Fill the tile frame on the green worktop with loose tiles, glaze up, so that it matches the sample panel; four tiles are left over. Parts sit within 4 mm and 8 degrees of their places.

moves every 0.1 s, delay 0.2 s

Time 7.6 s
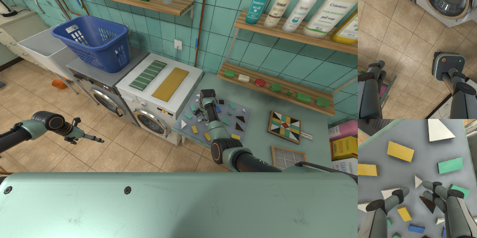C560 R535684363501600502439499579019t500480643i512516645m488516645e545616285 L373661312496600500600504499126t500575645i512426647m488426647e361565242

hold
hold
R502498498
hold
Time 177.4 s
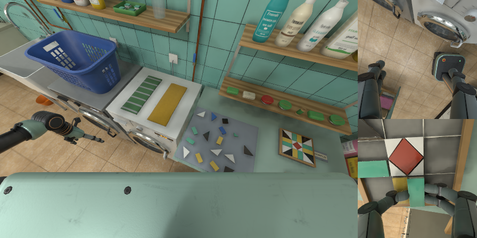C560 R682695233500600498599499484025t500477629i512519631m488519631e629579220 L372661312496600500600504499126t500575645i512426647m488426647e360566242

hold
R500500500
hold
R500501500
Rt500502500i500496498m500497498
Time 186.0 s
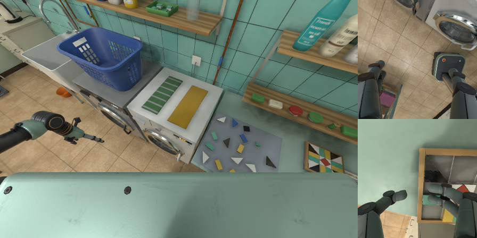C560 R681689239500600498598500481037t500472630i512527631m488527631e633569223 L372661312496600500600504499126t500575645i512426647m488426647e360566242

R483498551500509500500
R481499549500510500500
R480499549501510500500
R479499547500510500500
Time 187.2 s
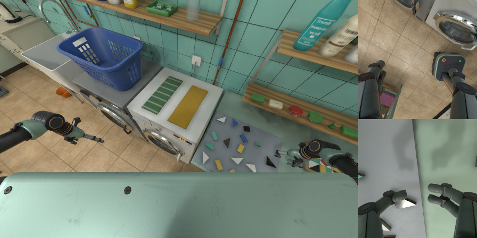C560 R655689299499600498582500442037t500472630i512527631m488527631e626591236 L372661312496600500600504499126t500575645i512426647m488426647e360566242

R470499542500510500500
R468499541501510500500
R467499539501510500500
R465499538500509500500
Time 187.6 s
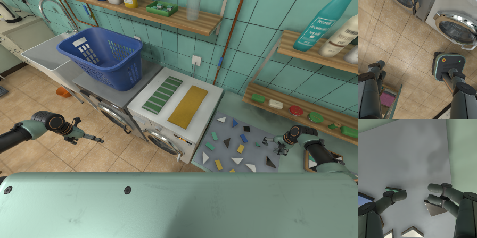C560 R645689315499600498574499432037t500472630i512527631m488527631e619601244 L372661312496600500600504499126t500575645i512426647m488426647e360566242

R464500538500510500500
R463500538500510500500
R462500538500510500500
R460500537500509500500
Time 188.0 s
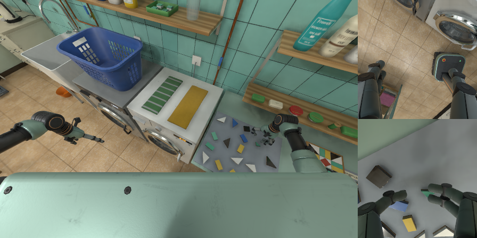C560 R631689331499600498564499423037t500472630i512527631m488527631e608611256 L372661312496600500600504499126t500575645i512426647m488426647e360566242

R460500534500509499500
R459500533501510499500
R458500531501510500500
R456501530500509500500
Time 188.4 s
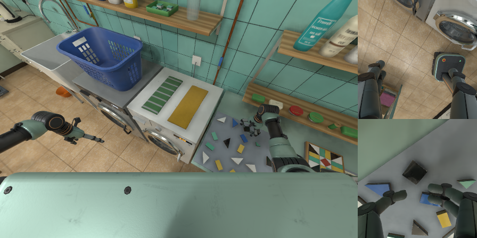C560 R615690346499600498553499415037t500472630i512527631m488527631e595616269 L372661312496600500600504499126t500575645i512426647m488426647e360566242

R457503528500509500500
R457504528500509500500
R460506525500508500500
R466506521501507500500
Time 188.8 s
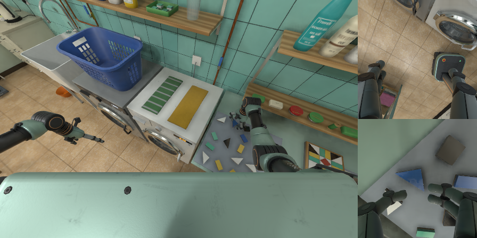C560 R598691358499600498541499409037t500472630i512527631m488527631e582616281 L372661312496600500600504499126t500575645i512426647m488426647e360566242

R479506511
R491504504501502500500
R498502500
hold
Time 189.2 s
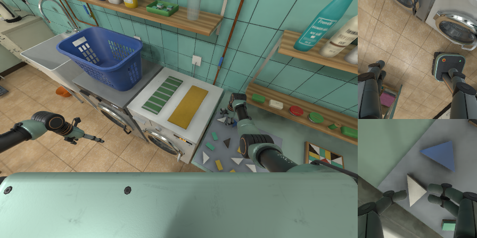C560 R584693366499600499532499405037t500472630i512527631m488527631e572613289 L373661312496600500600504499126t500575645i512426647m488426647e361565242

hold
hold
hold
hold
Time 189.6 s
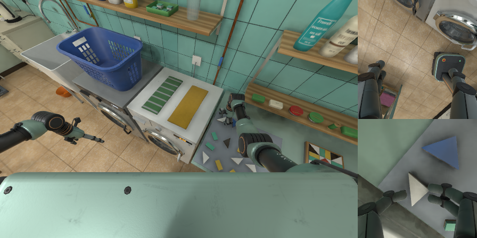C560 R583694367499600499531500405037t500472630i512527631m488527631e571613290 L372661312496600500600504499126t500575645i512426647m488426647e360565242

R502499498
R502499497
hold
hold
hold
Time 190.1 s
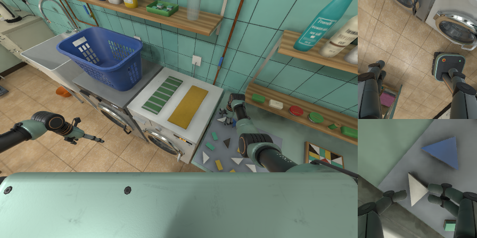C560 R584694367499600499531500405037t500472630i512527631m488527631e572613290 L373661312496600500600504499126t500575645i512426647m488426647e360565242

R500501499
R499502499
R498504499
R498506499
R499507499
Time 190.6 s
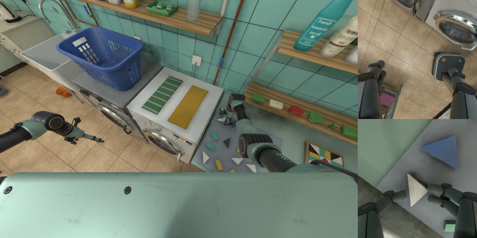C560 R583695366499600499531500405037t500472630i512527631m488527631e571613290 L372661312496600500600504499126t500575645i512426647m488426647e360565242

R499507499
R500505499
R500504499
hold
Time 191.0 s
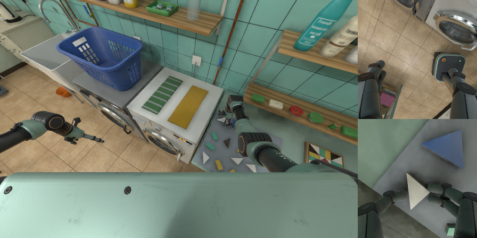C560 R582698366499600499531500405037t500472630i512527631m488527631e571612291 L373661312496600500600504499126t500575645i512426647m488426647e360565242

hold
Rt500505500i500496500m500496500
Rt500506500i500495500m500495500
R500501498
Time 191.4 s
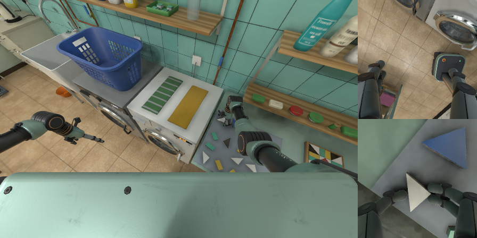C560 R582699366499600499531500405037t500472630i512527631m488527631e570612292 L373661312496600500600504499126t500575645i512426647m488426647e360565242

Ri500495500m500495500
Rt500497500i500499500m500500501
Rt500499499m500499500
R501501499t500501498i500498499m500499499
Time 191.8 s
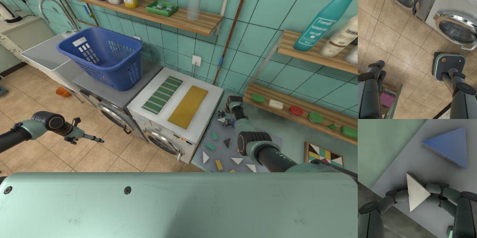C560 R582699366499600499531500405029t500476630i512523631m488522631e570612292 L373661312496600500600504499126t500575645i512426647m488426647e360566242

hold
Rt500504499i500497500m500498500
hold
Rm500498500
R501500499
R501499499i500497499
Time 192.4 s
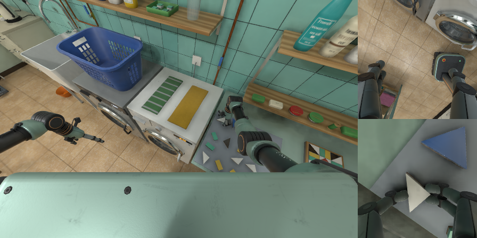C560 R582699366499600499531499405028t500476629i512522630m488521630e571612292 L373661312496600500600504499126t500575645i512426647m488426647e360566242

R501497499
R500493499
R500490498
R501488499
R502489499
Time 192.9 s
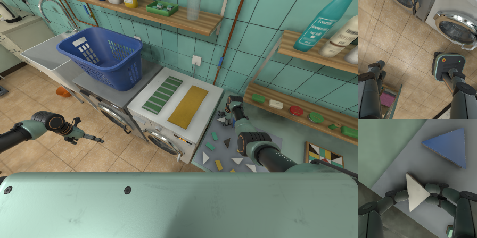C560 R582698366499600499531499405028t500476629i512522631m488521630e570613291 L372661312496600500600504499126t500575645i512426647m488426647e360565242

R505491497500498500500
R510494492499495500500
R521495485500488500500
R530496478500483500500
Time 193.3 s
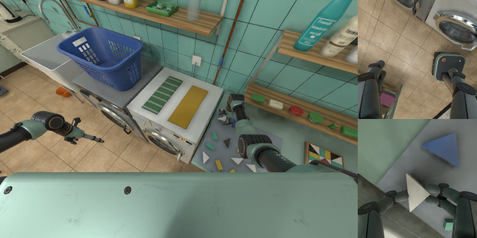C560 R583694366499600499532500405028t500476629i512522631m488521630e571614289 L373661312496600500600504499126t500575645i512426647m488426647e360565242

R537497471500479500500
R541497468500476501500
R541499468500475501500
R541499467500474500500
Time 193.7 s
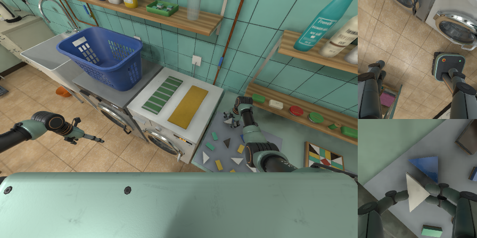C560 R593692358499600499552499414028t500476629i512522631m488521630e579618280 L373661312496600500600504499126t500575645i512426647m488426647e360565242

R539499466500475500500
R539499465500474500500
R539500465500474500500
R537500465500474500500
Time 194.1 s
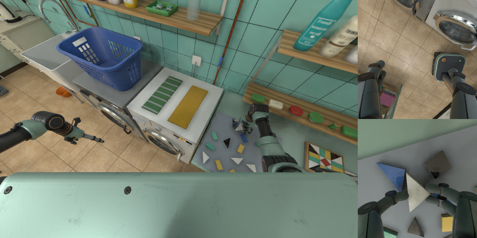C560 R609692346500600498578499438028t500476629i512522631m488521630e592618268 L372661312496600500600504499126t500575645i512426647m488426647e360566242

R536500463500474500500
R535500462500474500500
R535500461500474500500
R535499460500474500500
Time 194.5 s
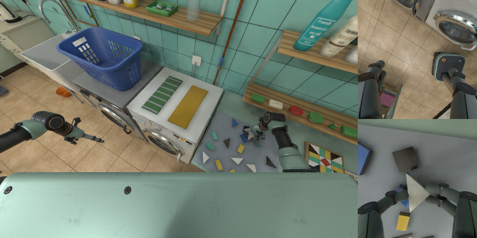C560 R623692333500600498596499470028t500476629i512522631m488521630e604614255 L372661312496600500600504499126t500575645i512426647m488426647e360566242

R533498461500474501500
R533498460499473501500
R532499460500473500500
R530500459500474500500
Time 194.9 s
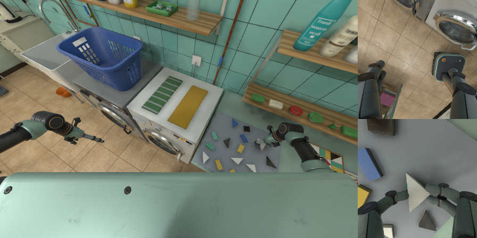C560 R636692317501600499600499507028t500476629i512522631m488521630e616605244 L372661312496600500600504499126t500575645i512426647m488426647e360566242

R529500459500474500500
R528499458500474500500
R527498456500474500500
R525498455500474500500
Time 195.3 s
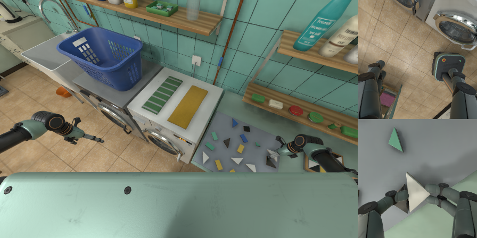C560 R648692301501600499590500543028t500476629i512522631m488521630e625593235 L372661312496600500600504499126t500575645i512426647m488426647e360566242

R524499455500474500500
R524500455500474500500
R524500454500473500500
R524500454500473500500
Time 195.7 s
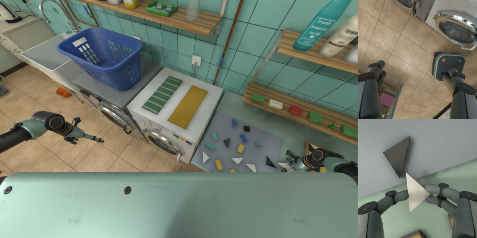C560 R658692283502600499569499573028t500476629i512522630m488521630e631580230 L372661312496600500600504499126t500575645i512426647m488426647e360566242

R523499453500473500500
R522498453500474500500
R520498451499474500500
R517498451499474500500t500502500m500497499
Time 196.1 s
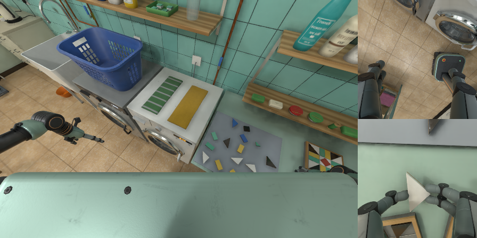C560 R667692264502600500537499593028t500476629i512522630m488521630e633573228 L372661312496600500600504499126t500575645i512426647m488426647e360566242

R516499450500474500500
R516499450500474500500
R515500450500474500500
R513500450500474500500
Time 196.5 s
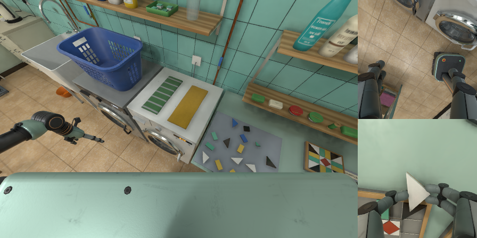C560 R675692243502600500502500600028t500476630i512522630m488521630e632571223 L372661312496600500600504499126t500575645i512426647m488426647e360566242

R511500454500476500500
R510500459500479500500
R507501470500484500500
R504502480499489499500
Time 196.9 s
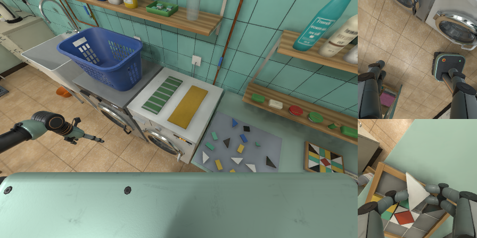C560 R681692223501600501467499595028t500476630i512522630m488521630e629576218 L372661312496600500600504499126t500575645i512426647m488426647e360566242

R501501491499494499500
R499500497499497500500
R499499500500498500500
hold
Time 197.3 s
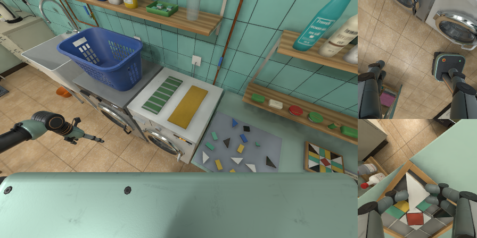C560 R683693214502600501452500588028t500476630i512522630m488521630e626581216 L372661312496600500600504499126t500575645i512426647m488426647e360566242

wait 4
R499500500
hold
R499499500
hold
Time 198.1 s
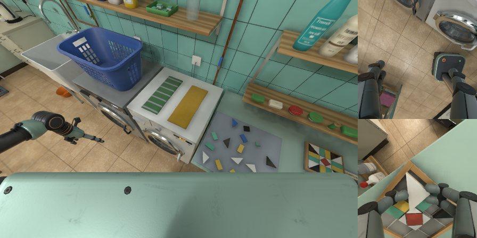C560 R682693214501600501450500587028t500476630i512522630m488521630e627580216 L372661312496600500600504499126t500575645i512426647m488426647e360566242

hold
R499502502
R498504504
R498504503
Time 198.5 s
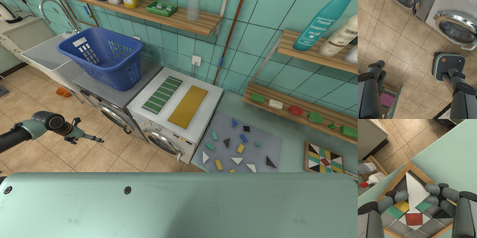C560 R682693214502600501450500587028t500476630i512522630m488521630e627580216 L372661312496600500600504499126t500575645i512426647m488426647e360566242

R499503502500499500500
hold
R500500500500498500500
R500499499500498500500
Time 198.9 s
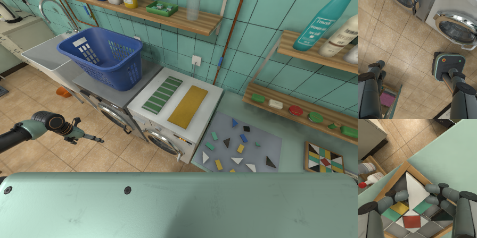C560 R682695215501600501450500587028t500476630i512522630m488521630e626582216 L372661312496600500600504499126t500575645i512426647m488426647e360566242

hold
hold
R500500499500501500500
hold
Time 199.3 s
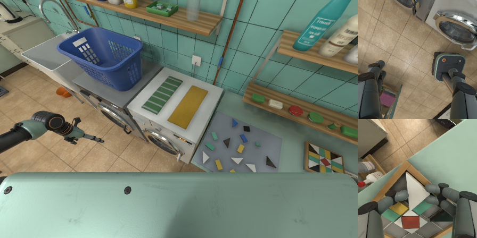C560 R682695215501600501448499586028t500476630i512522630m488521630e626582217 L372661312496600500600504499126t500575645i512426647m488426647e360566242

R500499499
R500499499500499500500
hold
hold
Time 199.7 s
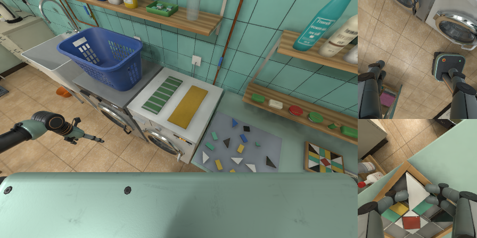C560 R682695215501600501449499586028t500476630i512522630m488521630e626583217 L372661312496600500600504499126t500575645i512426647m488426647e360566242

hold
R500499500500501500500
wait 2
R500499499500499500500
hold
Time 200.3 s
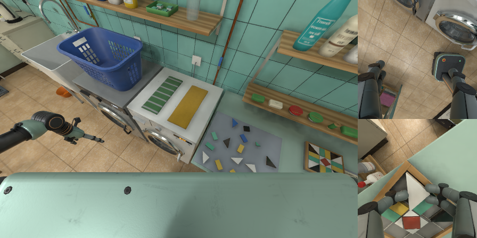C560 R682695215501600501449499586028t500476630i512522630m488521630e626583217 L372661312496600500600504499126t500575645i512426647m488426647e360566242

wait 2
R500500500t500502499i500499499m500499499
Rt500499500i500499500m500499500
Rt500498500i500502500m500502500
Rt500497500i500503500m500503500
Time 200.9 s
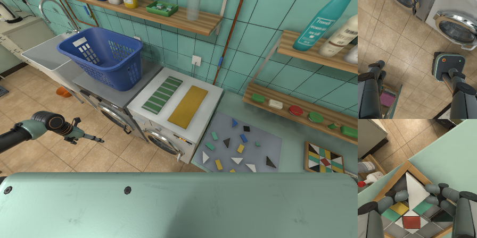C560 R682695215501600501448499586028t500476630i512522630m488521630e626583217 L372661312496600500600504499126t500575645i512426647m488426647e360566242

Rt500496500i500505500m500505500
hold
Rm500503500
hold
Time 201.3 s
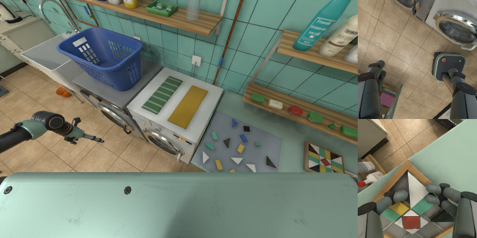C560 R682695215501600501448499586034t500473630i512524630m488523630e626583217 L372661312496600500600504499126t500575645i512426647m488426647e360566242

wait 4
R499499500
R499498500
R500495499m500501500
R500492500
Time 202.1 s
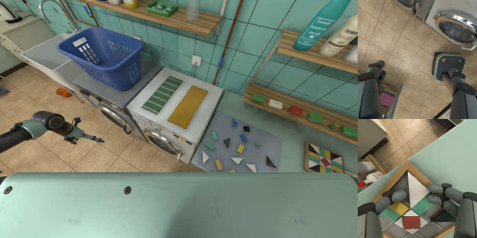C560 R682695215501600501448499586038t500471630i512527630m488526630e626583217 L372661312496600500600504499126t500575645i512426647m488426647e360566242

R500490500
R500490499i500501500m500501500
R500491499t500501499
R499492500
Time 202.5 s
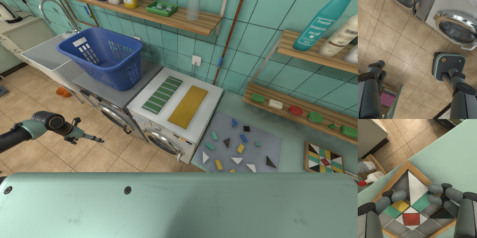C560 R682692215501600501448500586039t500471630i512527630m488527630e627579216 L372661312496600500600504499126t500575645i512426647m488426647e360566242

hold
R499497500
hold
hold
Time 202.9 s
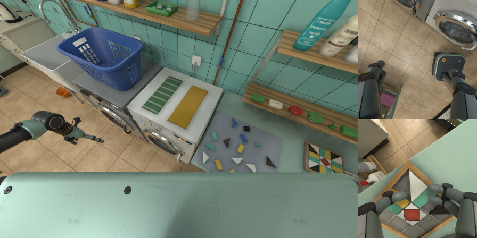C560 R682689215501600501448500585039t500471629i512528630m488527630e629574216 L372661312496600500600504499126t500575645i512426647m488426647e360566242

hold
R505500501
R510501502
R514502502
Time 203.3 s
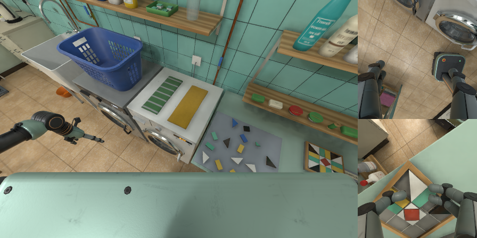C560 R682689215501600501448499586039t500471629i512528630m488527630e629574216 L372661312496600500600504499126t500575645i512426647m488426647e360566242

R516502502
R513503502
R508502501
R502502500
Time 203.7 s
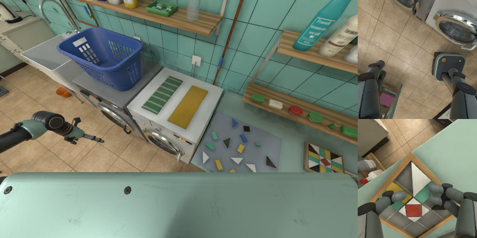C560 R687690216501600502448499586039t500471629i512528630m488527630e627583220 L372661312496600500600504499126t500575645i512426647m488426647e360566242

hold
hold
hold
hold
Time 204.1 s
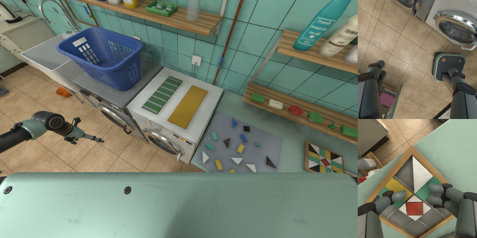C560 R689691216501600501448499586039t500471629i512528630m488527630e625589226 L372661312496600500600504499126t500575645i512426647m488426647e360566242

R499500499500504500500
R496500498500509500500
R493500497500515500500
R490499496500518500500
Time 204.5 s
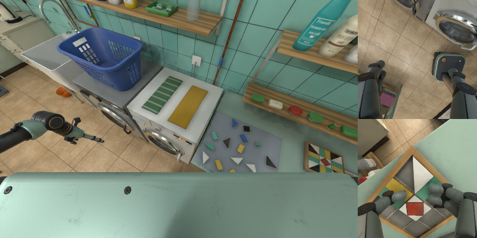C560 R689691216501600501450499586039t500471629i512528630m488527630e625589226 L372661312496600500600504499126t500575645i512426647m488426647e360566242

R490500497501520500500
R490500497500520500500
R491501498500520500500
R493502498500520500500
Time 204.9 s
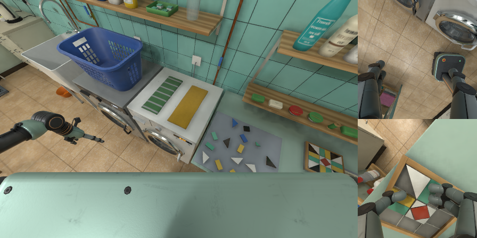C560 R685691215501600501471500596039t500471629i512528630m488527630e627583219 L372661312496600500600504499126t500575645i512426647m488426647e360566242

R495503498501521500500
R497503499500520500500
R499503499500519500500
R500503499500516500500
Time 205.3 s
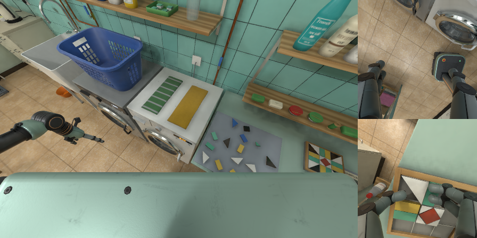C560 R682692215502600501500499600039t500471629i512528630m488527630e627580216 L372661312496600500600504499126t500575645i512426647m488426647e360566242

R500503499500512500500
R500503500500508500500
R500502500
hold
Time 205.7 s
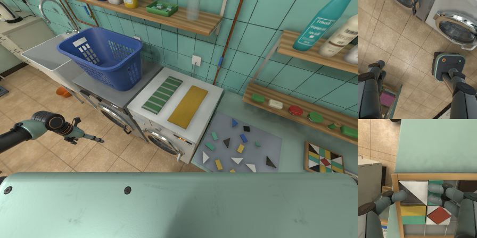C560 R682694215502600500523499597039t500471629i512528630m488527630e626582217 L372661312496600500600504499126t500575645i512426647m488426647e360566242

hold
hold
R500500499
hold
R500500499
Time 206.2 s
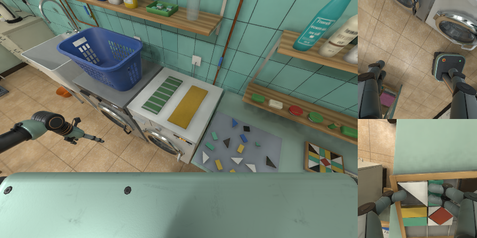C560 R682694216502600500526499597039t500471629i512528630m488527630e626583217 L372661312496600500600504499126t500575645i512426647m488426647e360566242

R500500499
R499500498
hold
R499499498
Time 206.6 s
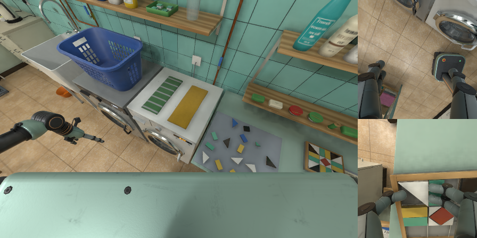C560 R682695215502600500526499597039t500471629i512528630m488527630e625584217 L372661312496600500600504499126t500575645i512426647m488426647e360566242

hold
hold
hold
R499497500t500502500i500499500m500499500
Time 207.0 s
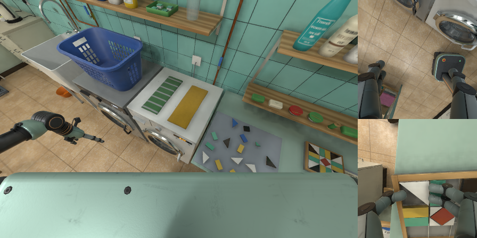C560 R682695215502600500526499597039t500471629i512528630m488527630e625584217 L372661312496600500600504499126t500575645i512426647m488426647e360566242

R499495503t500504499i500497499m500497499
R497493514500501500500t500501500i500499500m500499500
R495491528500502500500t500502499i500498499m500498499
R491492540500503500500t500499501i500500501m500500501
R489494549500503500500
